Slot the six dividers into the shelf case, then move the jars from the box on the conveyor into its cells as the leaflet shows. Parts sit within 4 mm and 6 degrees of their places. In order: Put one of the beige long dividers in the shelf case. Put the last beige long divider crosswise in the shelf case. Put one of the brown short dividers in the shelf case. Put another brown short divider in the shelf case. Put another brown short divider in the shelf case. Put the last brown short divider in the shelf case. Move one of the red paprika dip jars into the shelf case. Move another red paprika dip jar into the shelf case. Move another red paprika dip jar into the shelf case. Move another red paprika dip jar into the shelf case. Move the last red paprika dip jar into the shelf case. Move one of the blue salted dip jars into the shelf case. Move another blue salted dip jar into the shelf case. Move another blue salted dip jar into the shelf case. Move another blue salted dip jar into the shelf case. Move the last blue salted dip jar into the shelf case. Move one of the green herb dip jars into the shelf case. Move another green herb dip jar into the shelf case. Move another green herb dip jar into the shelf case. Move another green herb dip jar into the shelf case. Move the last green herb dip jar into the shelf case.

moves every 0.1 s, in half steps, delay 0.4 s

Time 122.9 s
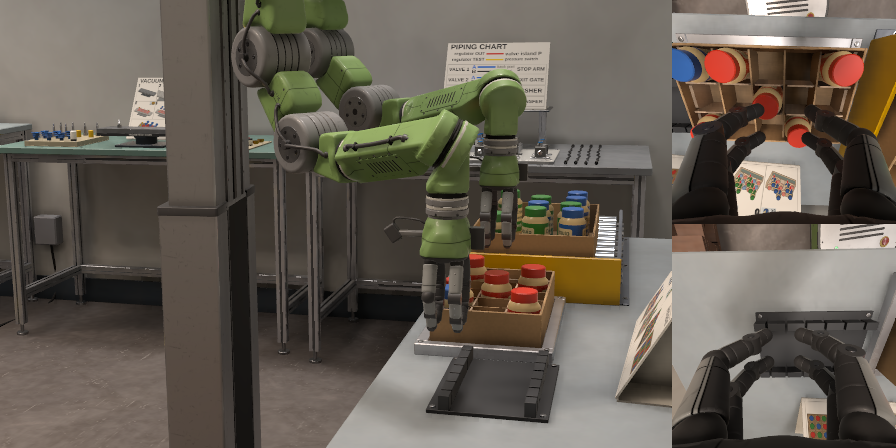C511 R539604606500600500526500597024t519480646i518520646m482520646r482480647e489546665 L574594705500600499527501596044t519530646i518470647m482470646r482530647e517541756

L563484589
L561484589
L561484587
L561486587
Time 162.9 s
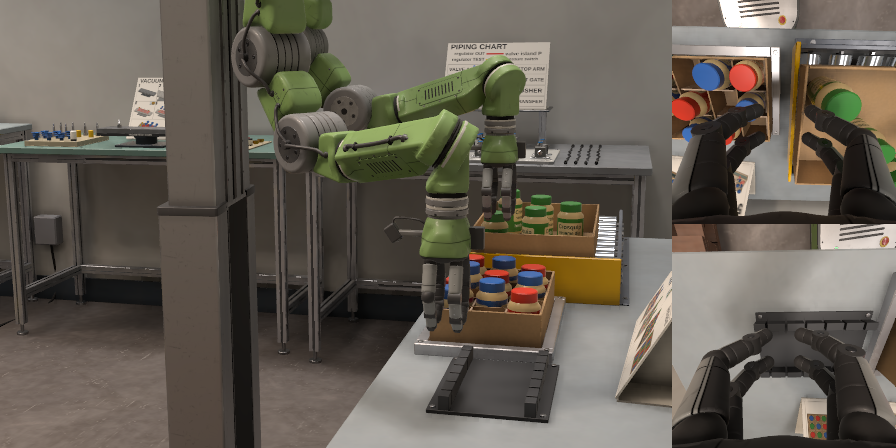C511 R539604606500600500526500597024t519480646i518520646m482520646r482480647e489546665 L579588744501600499527501596045t518530647i518470646m482470646r482530646e507541771

L498508506
hold
hold
hold
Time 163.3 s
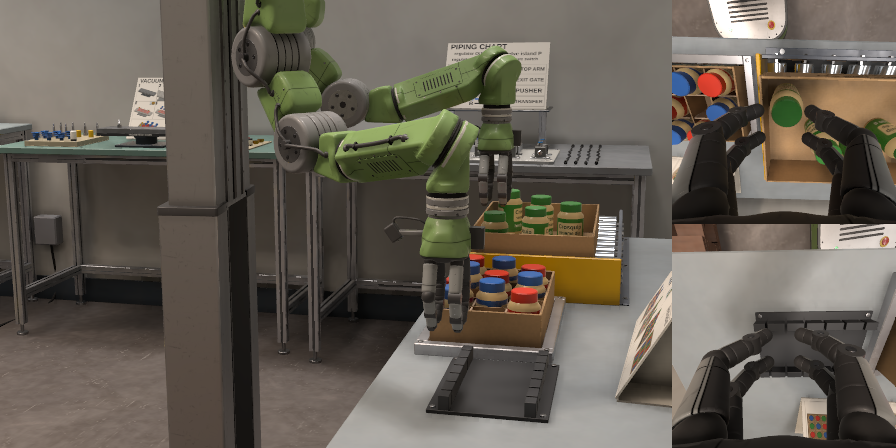C511 R539604606500600499526500597024t519480646i518520646m482520646r482480647e489546665 L579585759500600499527501596044t518530646i518470646m482470646r482530646e505538773

L498516502t500495500i500504500m500504500r500495500
L498532502502498500500
L498536502t500495500i500504500m500504500
L498532502t500495500i500504500m500504500r500496500
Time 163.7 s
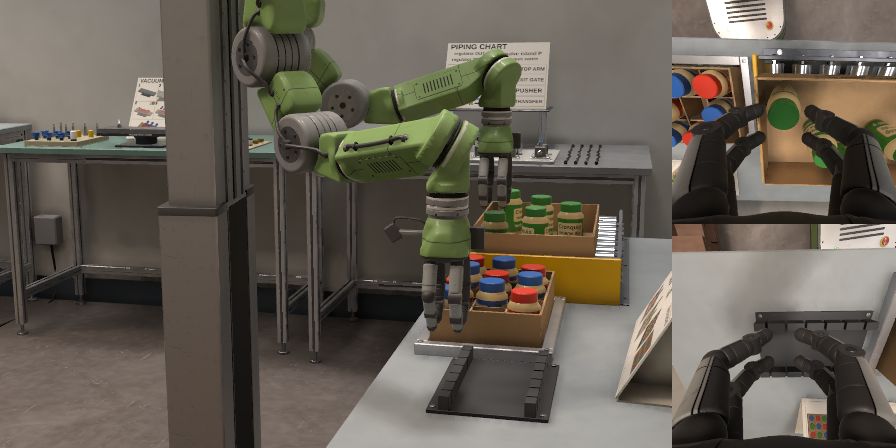C511 R539604606500600499526500597024t519480646i518520646m482520646r482480647e489546665 L579587760500600500527500596044t518530646i518470646m482470646r482530646e505539773

L498518502t500495500i500504500m500504500r500496500
Lt500495500i500504500m500504500r500496500
Lt500495500i500504500m500504500r500496500
Lt500501500i500499500m500499500r500496500
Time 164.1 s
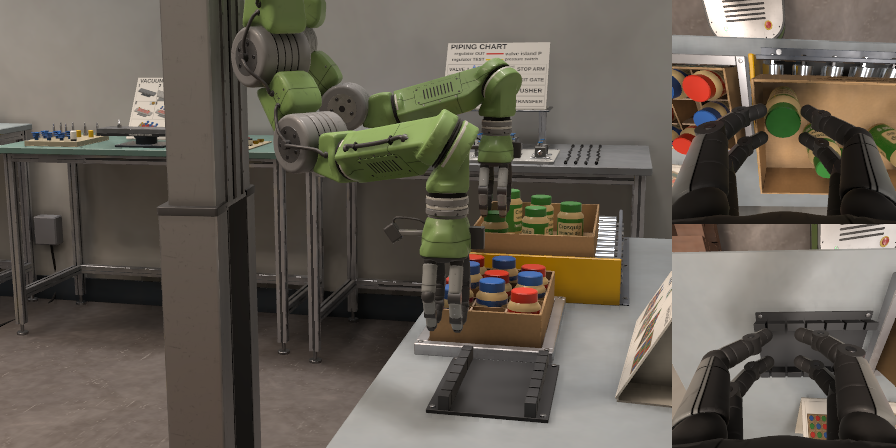C511 R539604606500600499526500597024t519480646i518520646m482520646r482480647e489546665 L579592760500600501526499596036t518525646i518473646m482473646r482526646e505541773

Lt500501500r500496500
Lt500494498i500506498m500506498r500495498
L498496500t500485495i500520494m500520494r500482493
L498478500t500481492i500527490m500527490r500476489
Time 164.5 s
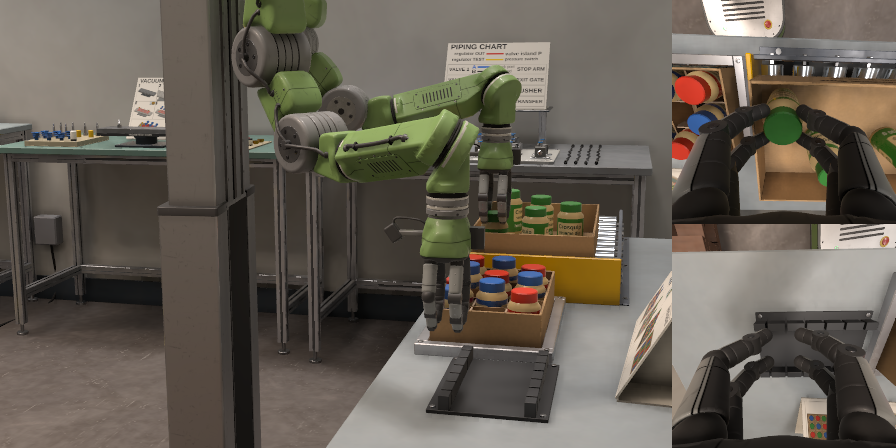C511 R539604606500600499526500597024t519480646i518520646m482520646r482480647e489546665 L579595760500600501526499596027t518520647i518477646m482477646r482521646e504542773

L498452500t500481492i500527489m500527489r500475489
L498424498t500479491i500528488m500528488r500472487
L496410490t499479490i500529486m500529486r500471485
L490430464t499477489i500533484m500532484r500468484
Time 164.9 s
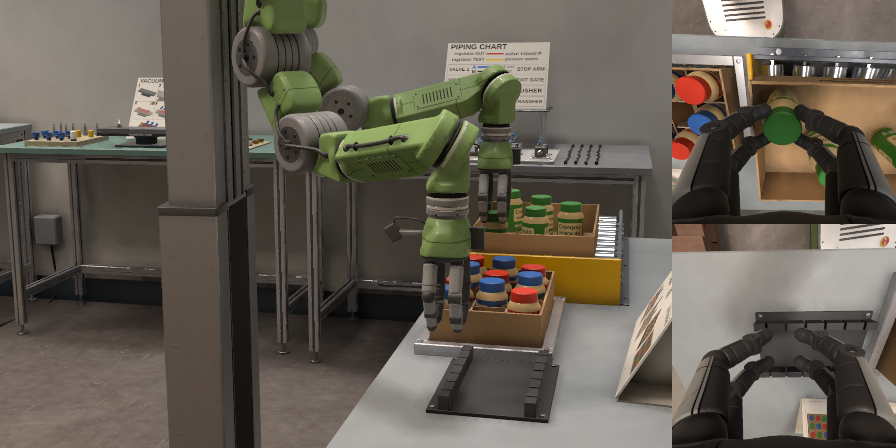C511 R539604606500600499526501597024t519480646i518520646m482520646r482480647e489546665 L579594760500600501526500597023t519518646i518479646m482479646r482519646e504542774

L485462434
L483488410
L481500398
L479506396498502500500
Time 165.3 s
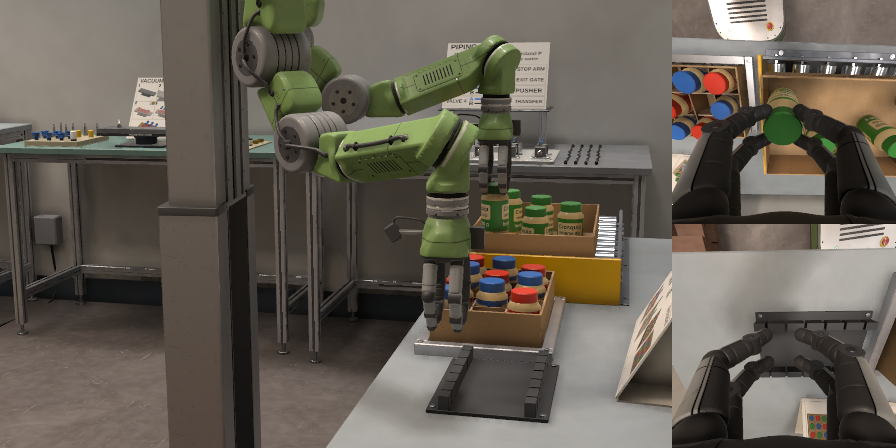C511 R539604606500600499526501597024t519480646i518520646m482520646r482480647e489546665 L579580759500600500526499597021t519517646i518480646m482480646r482518645e505536773

L479506394
L479504394
L479504394
L479504396
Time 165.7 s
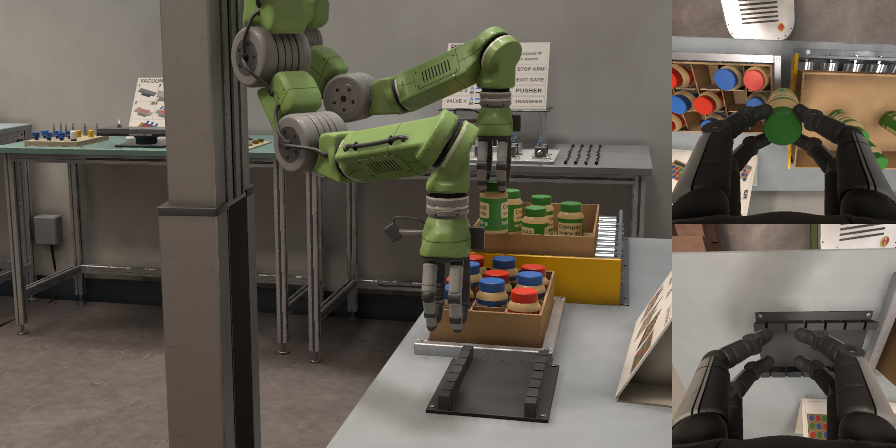C511 R539604606500600499526501597024t519480646i518520646m482520646r482480647e489546665 L575576738500600501526499596021t519517646i518480646m482480646r482517645e508535770

L479504396
L479504394
L479502394
L479502396
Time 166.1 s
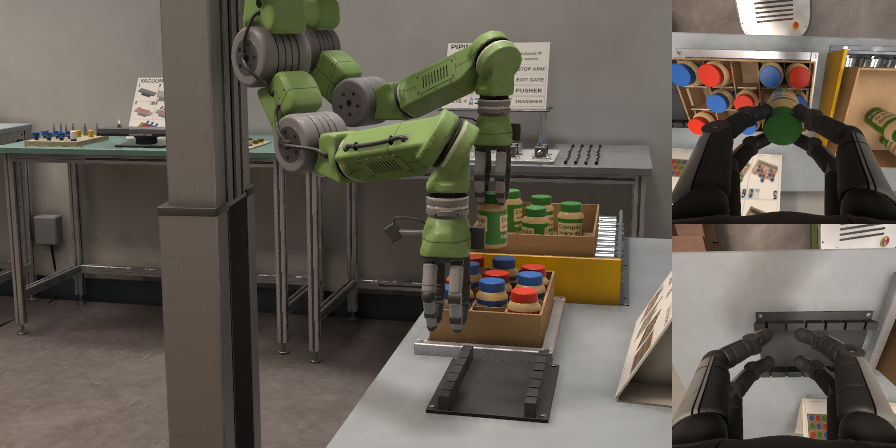C511 R539604606500600499526501597024t519480646i518520646m482520646r482480647e489546665 L571578714500600501527499596021t519517646i518480646m482480646r482517645e513537762

L479504396e517484434
L479508398e515478436
L481516406
L487532434
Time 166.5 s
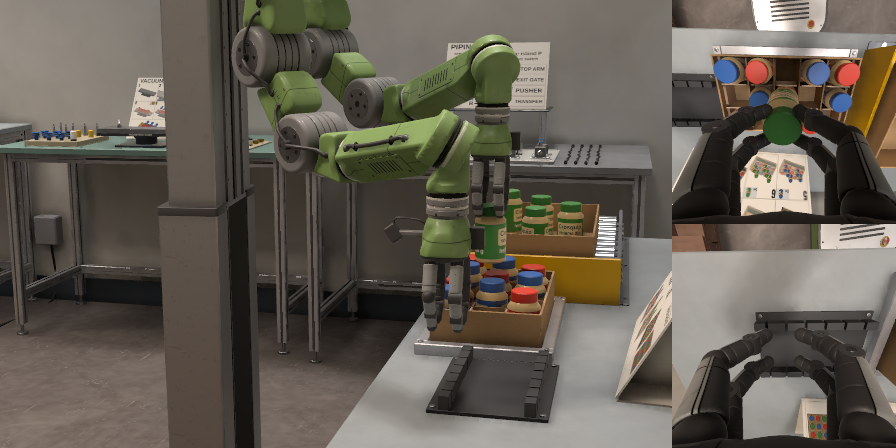C511 R539604606500600499526501597024t519480646i518520646m482520646r482480647e489546665 L567580691500600502527499596021t519517646i518480646m482480646r482517645e518536749

L494544466
L498538490
L500522500
L500508504
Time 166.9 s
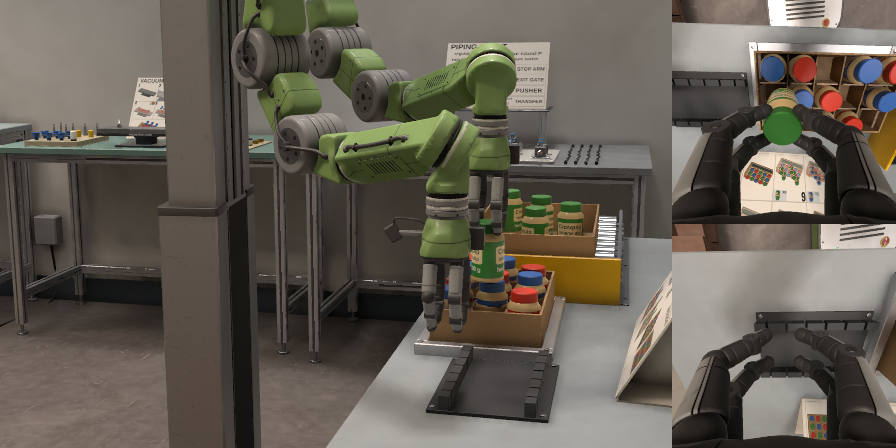C511 R539604606500600499526501597024t519480646i518520646m482520646r482480647e489547665 L563583669500600502527498596021t519517646i518480646m482480646r482517645e522532734

hold
Li501533484m501533484r501469485
hold
L498500502
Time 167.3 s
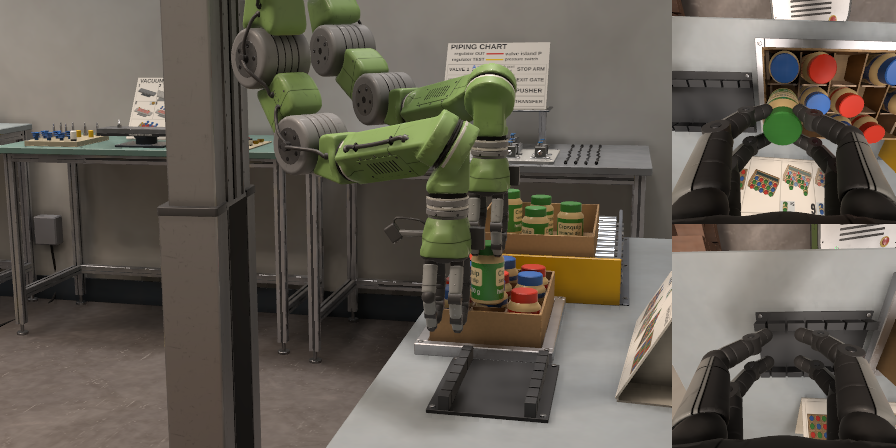C511 R539604606500600499526501597024t519480646i518520646m482520646r482480647e489547666 L562591666500600501527499596021t519517646i518480646m482480646r482517645e522533732

L500512504
L500524506500500502500
L500530504
L498532502i501533484m501532484r501469485
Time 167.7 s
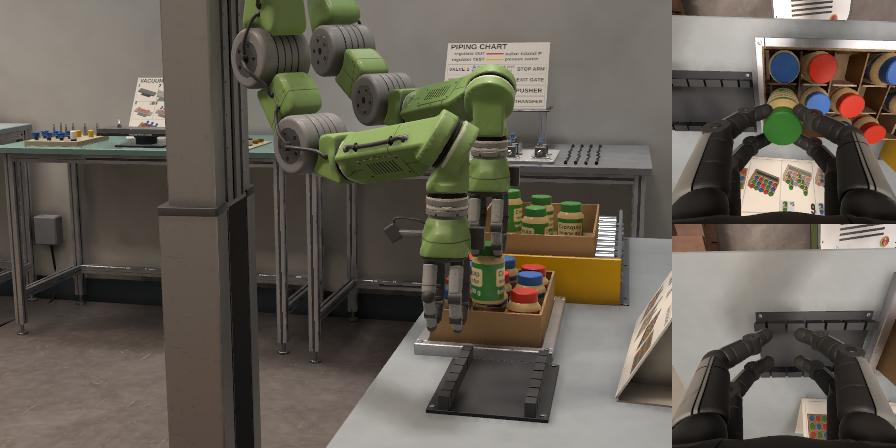C511 R539604606500600500526500597024t519480646i518520646m482520646r482480647e489547665 L562591666500600500527500596021t519517646i518480646m482480646r482517645e522534732

L498542502i501533484m501532484r501469485
L498550502i501533484m501532484r501469485
L498552502i501533484m501532484r501469485
L498546502i501533483m501532484r501469484
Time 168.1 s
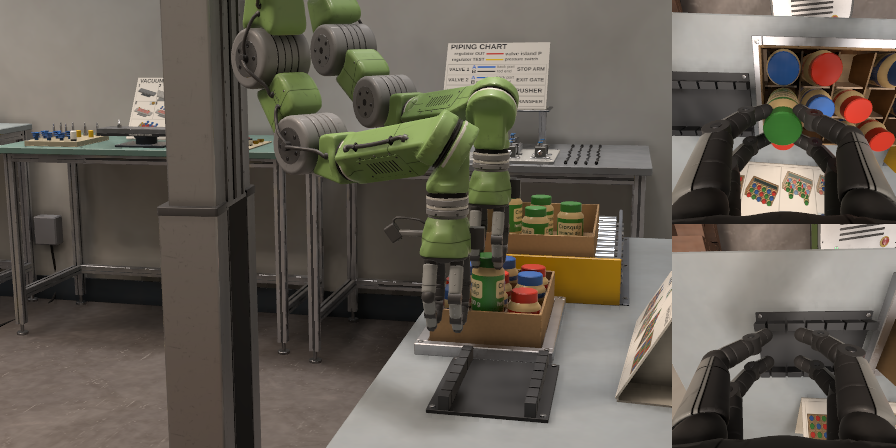C511 R539604606500600499526500597024t519480646i518520646m482520646r482480647e489547665 L563597666499600501527500596021t519517646i518480646m482480646r482517645e522535732

L498526502i501533483m501532484r501469484
Li501533484m501532484r501469485
Li501533484m501532484r501469485
Li501533484m502532484r502469485
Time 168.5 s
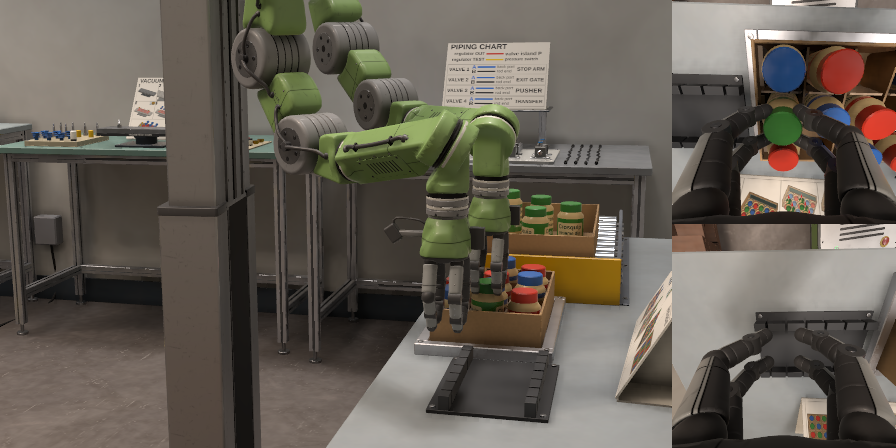C511 R539604606500600499526500597024t519480646i518520646m482520646r482480647e489547665 L562608666499600501527499596021t519517646i518480646m482480646r482517645e523536731

L500500504t499483492i501526489m501525489r501476489
Lt500494498i500509497m500509497r500491497
L498502504t500501500i500499500m500499500r500501500
Lt500501500i500499500m500499500r500501500
Lt500502500i500499500m500499500r500501500
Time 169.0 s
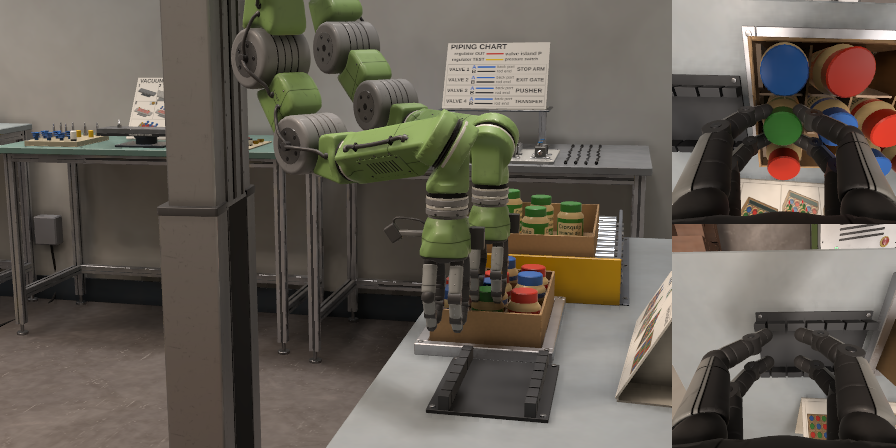C511 R539604606500600499526500597024t519480646i518520646m482520646r482480647e489547665 L562610666499600500527500596021t519517646i518480646m482480645r482518645e523537731

Lt500502500i500499500m500499500r500502500
L498498504t499507500i500495500m500495500r500506500
L498478504t499511500i500491500m500491500r500511500
L500456508t499509500i500490500m500490500r500512500
L510444532i500496501m500494501r500506501
L521444560i500501501m500500501r500501501
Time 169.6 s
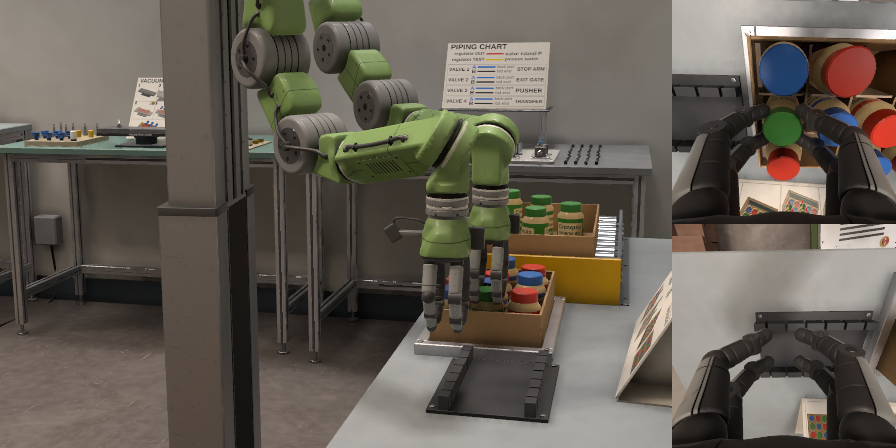C511 R539604606500600499526500597024t519480646i518520646m482520646r482480647e489547665 L563610666499600500527500596028t520520646i518476646m482476646r482521646e523537731

L529460586m500503500
L535476600i500502500m500503500
L537484606
L539484607
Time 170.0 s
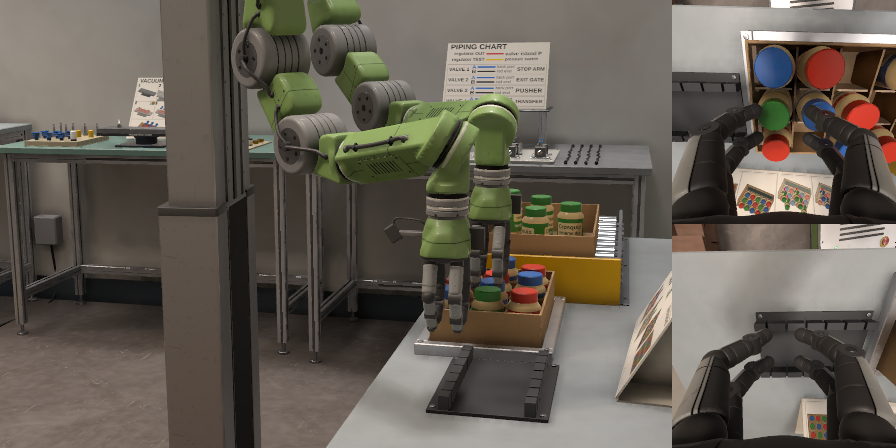C511 R539604606500600500526500597024t519480646i518520646m482520646r482480647e489547665 L564601671499600500527500596047t518530646i518468647m482467646r482531646e522537734

L539484605
L537484604
L537486606
L537486606
